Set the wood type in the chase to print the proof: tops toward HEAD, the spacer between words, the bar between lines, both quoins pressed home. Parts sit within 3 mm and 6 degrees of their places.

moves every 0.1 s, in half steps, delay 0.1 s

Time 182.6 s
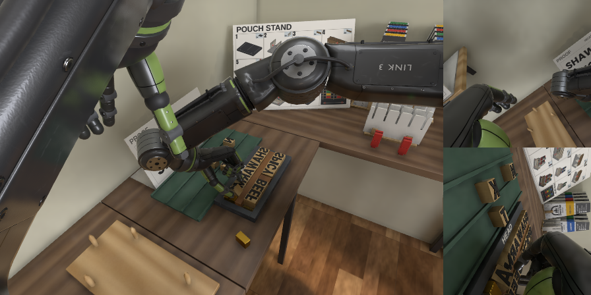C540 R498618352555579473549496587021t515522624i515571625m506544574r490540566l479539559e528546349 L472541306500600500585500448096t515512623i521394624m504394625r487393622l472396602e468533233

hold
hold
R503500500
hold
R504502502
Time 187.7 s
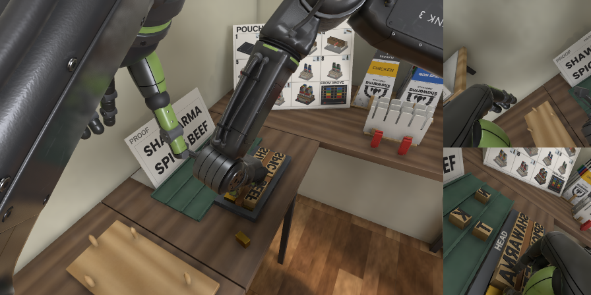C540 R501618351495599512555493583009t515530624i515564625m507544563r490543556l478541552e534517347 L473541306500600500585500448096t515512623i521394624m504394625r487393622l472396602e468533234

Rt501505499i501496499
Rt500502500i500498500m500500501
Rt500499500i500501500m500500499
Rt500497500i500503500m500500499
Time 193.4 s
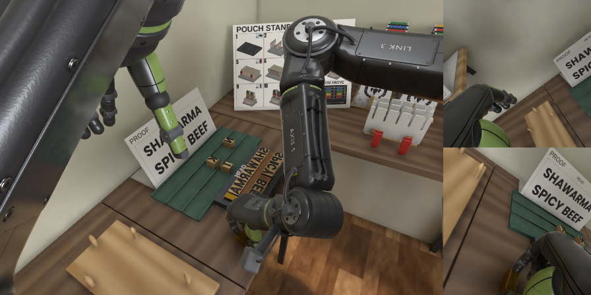C540 R501623322494600506432491573013t515526624i515566625m507543572r490541563l479539557e536543366 L473541306500600500585500448096t515512623i521394624m504394625r487393622l472396602e468533233

R505452503500498500500m500500497l500500498
R505452506500494500500i502483495m500500497r500500497l500500498
R507462520500488500500e525464528
R511476546500482500500m500500497r500501497l500501498e545466551
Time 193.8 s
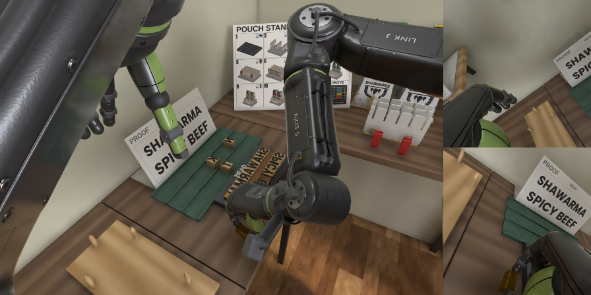C540 R502615322494600506431491571013t515526624i516566625m507544568r490540560l479540554e538538369 L473541306500600500585500448096t515512623i521394624m504394625r487393622l472396602e468533233

R514490565500478500500e561476566
R518504572500476500500m500500497l500501498e570484567
R516514558499478501500m500500497r499501498e562494555
R512518535499482501500
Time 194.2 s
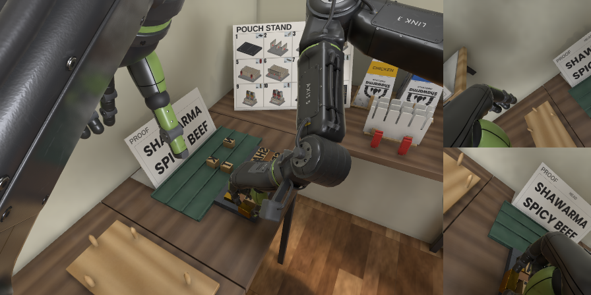C540 R504613334493600505420491560013t515526624i515566625m507544565r490541557l479541552e550532381 L473541306500600500585500448096t515512623i521394624m504394625r487393622l472396602e468533233

R508514515500488500500
R504506504m500502499r500501499
R500498500501498501500
R501498499
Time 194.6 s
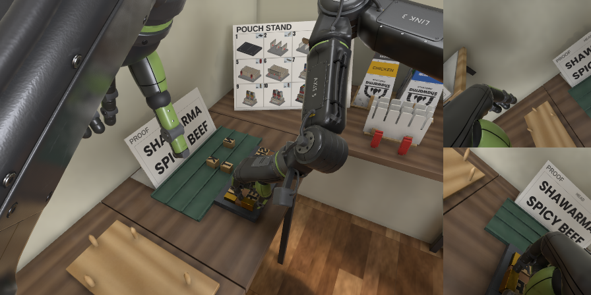C540 R505616339492600504415491552014t515526624i515566625m507545563r490542556l478541551e556533386 L473541306500600500585500448096t515512623i521394624m504394625r487393622l472396602e468533233

hold
hold
R502504506
R502510511
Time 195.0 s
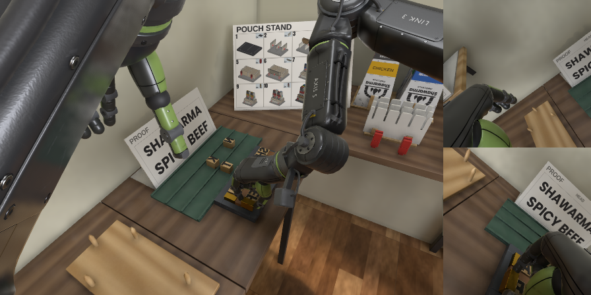C540 R506616339492600504415491552014t515526624i515566625m507546562r490543556l478541551e556533386 L473541306500600500585500448096t515512623i521394624m504394625r487393622l472396602e468533233

R501510513
R499504511
R501500507
R500498503
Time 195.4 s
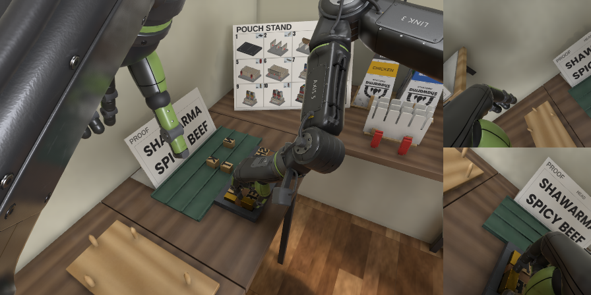C540 R505618342492600504415491552014t515526624i515566625m507546562r490543556l478541551e558534388 L473541306500600500585500448096t515512623i521394624m504394625r487393622l472396602e468533233

R499502501
R499506501
R500506500
R503502497
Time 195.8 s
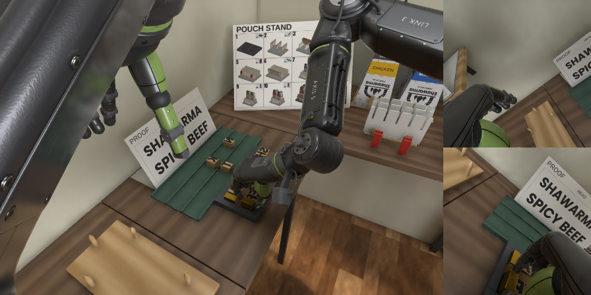C540 R505619342492600504415491552014t516526624i515565625m507546562r490543556l478541551e558535388 L473541306500600500585500448096t515512623i521394624m504394625r487393622l472396602e468533233

R503500497
hold
hold
R501500499t500509498i501492498
Rt500499500i500499500
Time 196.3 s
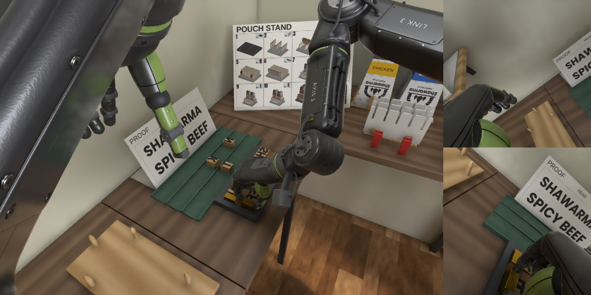C540 R505620342492600504415491552014t516526624i515565625m507546562r490543556l478541551e558535388 L473541306500600500585500448096t515512623i521394624m504394625r487393622l472396602e468533233

Rt500498500i500502500
Rt500496500i500504500
Rt500495500i500508500m500499503r500499502l500499502
Rt500495500i500509500m500498507r500498506l500499504
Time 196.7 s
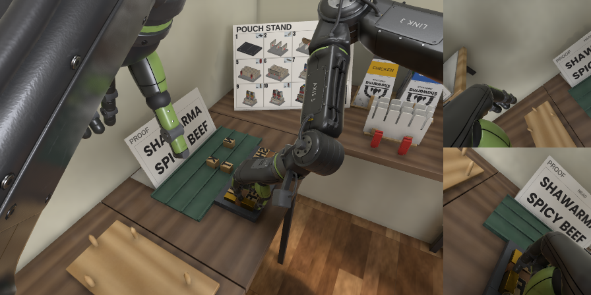C540 R505620342492600504415491552018t515523624i515566625m507546562r490543556l478541551e557536388 L473541306500600500585500448096t515512623i521394624m504394625r487393622l472396602e468533233

Rt500498500i500509500m500498507r500499505l500499503
Ri500506500m500499507r500499503l501499505
R501490499i500505500m500500505r500500502l501499504
R501476501m500500504r500500502l501499504
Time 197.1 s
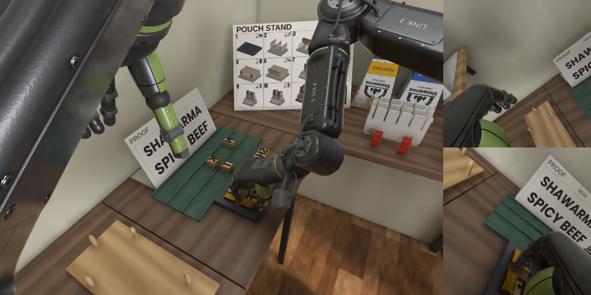C540 R506620342492600504415491552025t515519624i515575625m507543571r490541561l478540556e558535388 L473541306500600500585500448096t515512623i521394624m504394625r487393622l472396602e468533233

R512472495496500493500i500502501r500500502l500500502e510470502
R533478476488500481500i500497501r500500502e510468502
R536486474487500479500i500496500r500500502l500500501e508480501
R519494486r500500502e505492503
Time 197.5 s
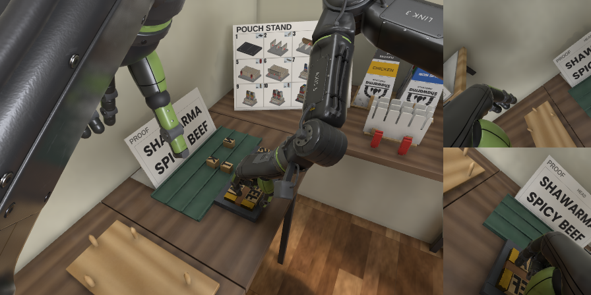C540 R510615339501600499414501552026t515519624i515577626m507543574r490541564l478539559e560530388 L473541306500600500585500448096t515512623i521394624m504394625r487393622l472396602e468533233

R507498496r500500502e501498501
hold
hold
hold
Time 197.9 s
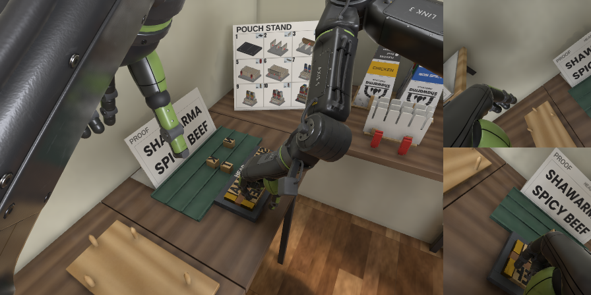C540 R511615338503600498415504552025t515519624i515574625m507543574r490541566l479539560e560530388 L473541306500600500585500448096t515512623i521394624m504394625r487393622l472396602e468533233

R499508499
R499518499
R500518500
R500512500
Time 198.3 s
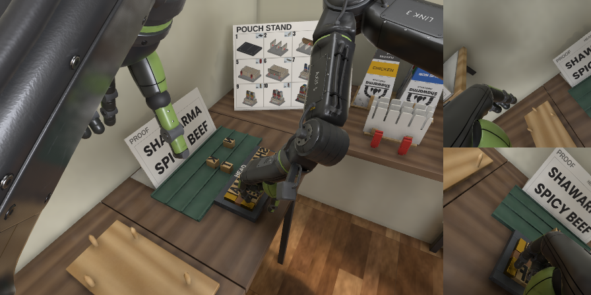C540 R511618338503600498415504552025t515519624i515574625m507543574r490541566l479539560e559532388 L473541306500600500585500448096t515512623i521394624m504394625r487393622l472396602e468533233

R500508500
R503508500
Ri500501501
hold
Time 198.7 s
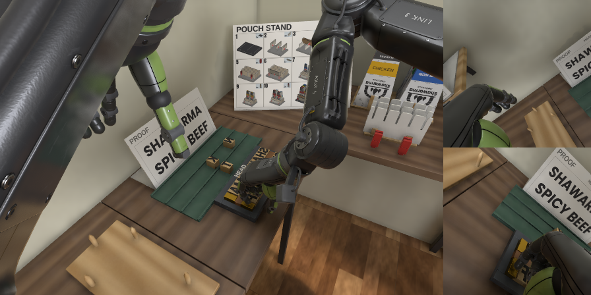C540 R511618338502600498415503552024t515519624i515573625m507543574r490541566l479539560e558533388 L473541306500600500585500448096t515512623i521394624m504394625r487393622l472396602e468533233

hold
Ri500502501
R504504499i500503501
R504488502499500499500
R504466504500500500500e515472505
R508440515501500501500e532454509
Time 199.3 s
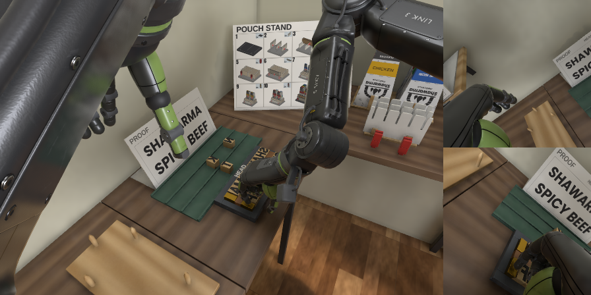C540 R511618338503600498415503552025t515519624i515575626m507543574r490541566l479539560e559532388 L473541306500600500585500448096t515512623i521394624m504394625r487393622l472396602e468533233

R517426528501500501500i500499499e556446518
R527428546e582454529
R536436559e601466533
R543446569501500501500e616478534
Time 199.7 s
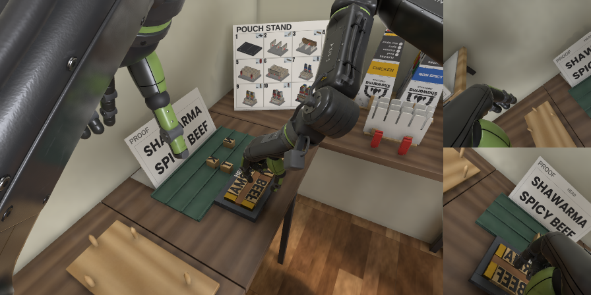C540 R514604344501600499415502552024t515519624i515574625m507543574r490541566l479539560e571522392 L473541306500600500585500448096t515512623i521394624m504394625r487393622l472396602e468533233

R545458572e620496530
R545468575e626522528
R546474577e626542522
R544480568
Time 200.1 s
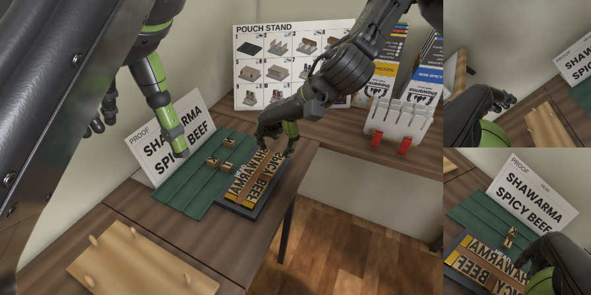C540 R523594360501600499415501552024t515519624i515574625m507543574r490541566l479539560e597522399 L473541306500600500585500448096t515512623i521394624m504394625r487393622l472396602e468533233

R538486558501500501500
R527490543e568542498
R518492529e544536498
R509496513e520516498
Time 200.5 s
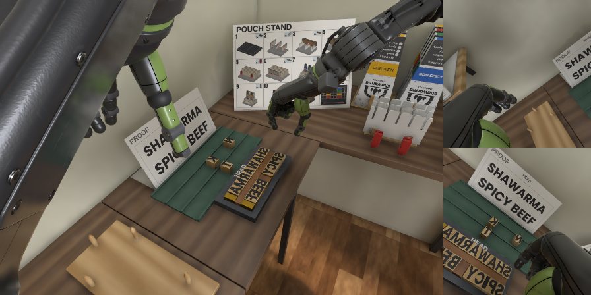C540 R531591373500600499414500552024t515519624i515574625m507543574r490541566l479539560e618531400 L473541306500600500585500448096t515512623i521394624m504394625r487393622l472396602e468533233

R503498503
hold
hold
hold
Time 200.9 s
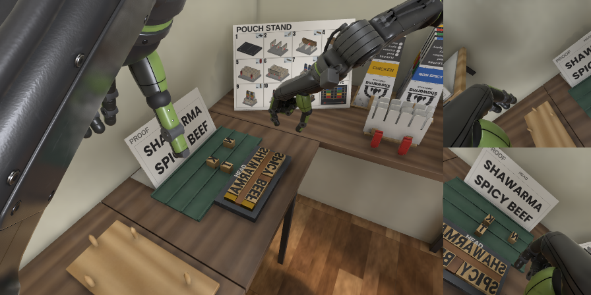C540 R532591376500600499415500552024t515519624i515574625m507543574r490541566l479539560e621533400 L473541306500600500585500448096t515512623i521394624m504394625r487393622l472396602e468533233

hold
R500498494
hold
hold
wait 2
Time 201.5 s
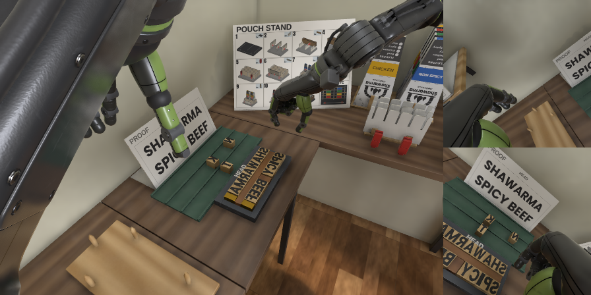C540 R532591375500600499415500552024t515519624i515574625m507543574r490541566l479539560e621533400 L473541306500600500585500448096t515512623i521394624m504394625r487393622l472396602e468533233

hold
hold
hold
hold
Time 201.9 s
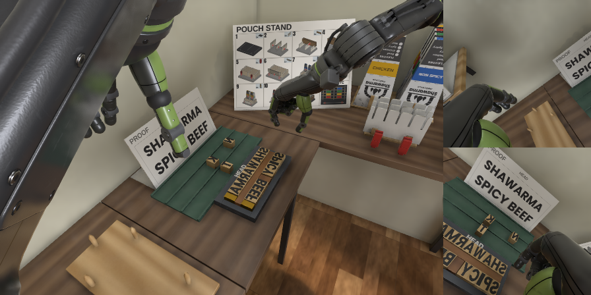C540 R532591375500600499415500552024t515519624i515574625m507543574r490541566l479539560e621533400 L473541306500600500585500448096t515512623i521394624m504394625r487393622l472396602e468533233

hold
hold
hold
hold
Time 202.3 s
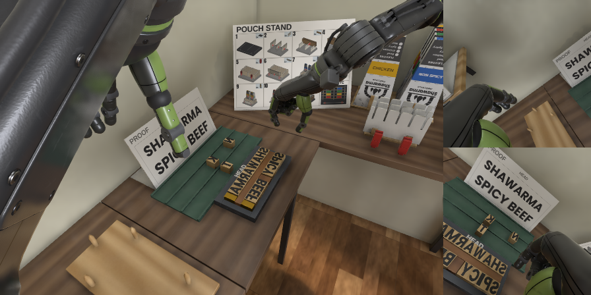C540 R532591375500600499415500552024t515519624i515574625m507543574r490541566l479539560e621533400 L473541306500600500585500448096t515512623i521394624m504394625r487393622l472396602e468533233

done
